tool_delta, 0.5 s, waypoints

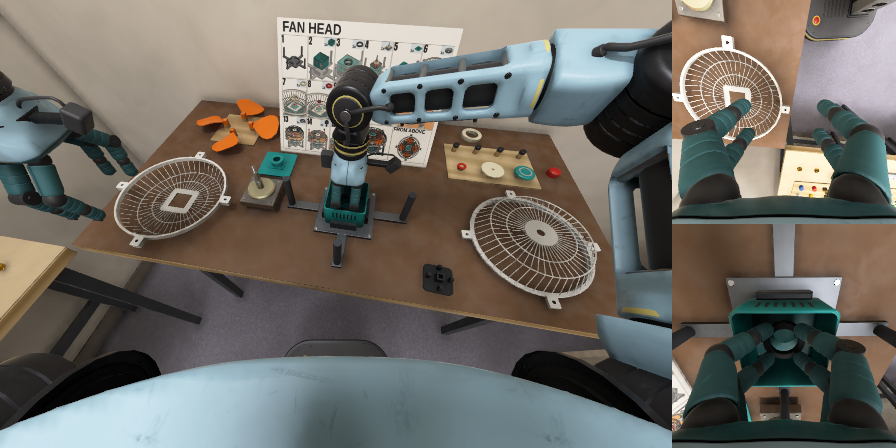R 25 394 319, -1 100 0, -17 0 -99, 20, tips 19 -18 130, 19 18 130, -19 19 131, -19 -19 130. L -348 251 222, 0 100 0, -5 0 -100, 69, tips 18 42 131, 19 -42 131, -19 -43 131, -19 42 131. Base. Head 0 57. Camera 446, 0 84 54, 100 0 0

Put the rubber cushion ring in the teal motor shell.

R500500500500500500513t499494501i500507501m500506501r500494501 L500500500500500500501t500500500i500500500m500500500r500500500
